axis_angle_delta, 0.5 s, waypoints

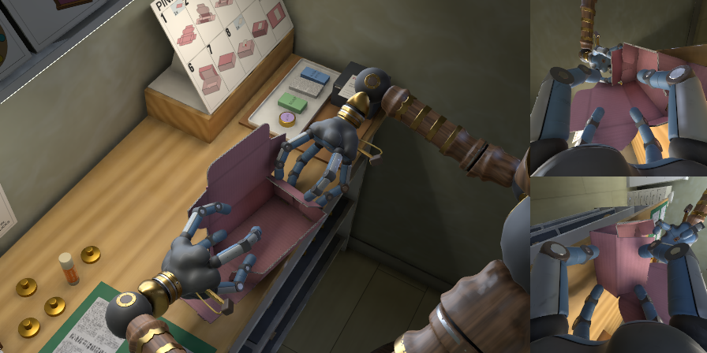R 544 -91 873, 14 82 -56, 76 27 59, 100, tips 0 -60 179, 60 0 179, 0 60 178, -59 0 179. L 577 127 918, -15 -97 -19, -69 24 -69, 94, tips 0 58 179, 56 0 179, 0 -56 179, -52 -5 179. Base. Camera 171 737 1983, 32 -56 -77, -85 -53 4

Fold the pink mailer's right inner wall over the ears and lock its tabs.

right position: 0.1 0.0 -0.1; gripper: 10.0; thumb: 0.0 0.0 0.0; index: 0.0 -0.1 -0.1; middle: 0.0 0.0 0.0; ring: 0.0 0.0 0.0
left position: -0.1 -0.4 -0.7; rotation: -0.76 0.53 -0.37 1.6; gripper: 10.0; thumb: 0.0 0.6 0.1; index: 0.0 0.0 -0.1; middle: 0.0 0.0 -0.1; ring: -2.4 1.2 0.1
base: 0.0 0.0 -0.1
